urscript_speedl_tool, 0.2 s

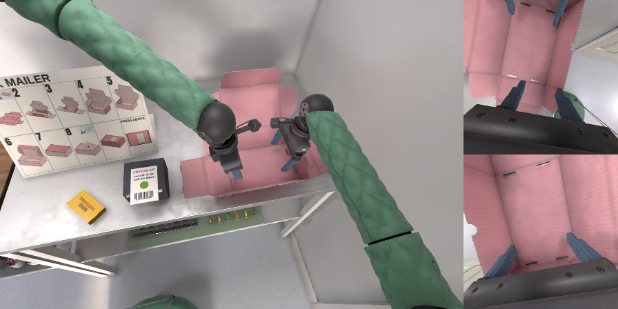R 202 630 417, -25 97 -6, -22 1 98, 100. L 46 566 331, 28 96 6, 22 0 -98, 60. Base. Camera 689, 5 84 55, 100 -6 0

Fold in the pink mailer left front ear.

speedl(in_tool([-0.019, 0.004, 0.118, 0.00, 0.00, 0.00]), a=5) # right
rq_move(23) # right
speedl(in_tool([-0.156, 0.140, -0.044, 0.04, -0.26, -0.01]), a=5) # left
rq_move(119) # left
set_base([0.000, 0.000, 0.00])
